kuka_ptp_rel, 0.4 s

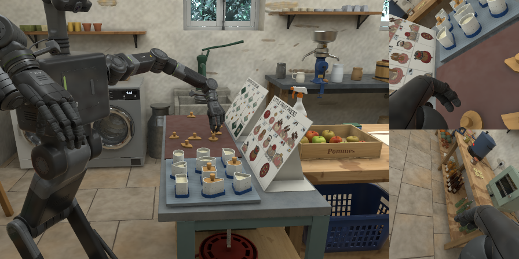R joints 138 85 -107 123 -93 84 -141, 370 -359 363, 0 0 -100, 100 0 0, 96, tips 15 -12 123, 21 106 124, 4 106 125, -13 107 122, -28 104 102. L joints 45 94 -79 64 152 -62 -101, 286 637 73, 1 0 -100, -70 71 0, 32, tips 15 -23 124, 24 -71 125, 6 -70 126, -10 -41 66, -21 -40 59. Torso joints 381. Base. Camera 902 -796 587, -43 85 -32, 89 45 0

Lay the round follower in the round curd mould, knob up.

L: PTP_REL {A1 0.09, A2 -0.21, A3 0.18, A4 -0.06, A5 -0.31, A6 0.03, A7 0.30}
L: GRIP(32.3)
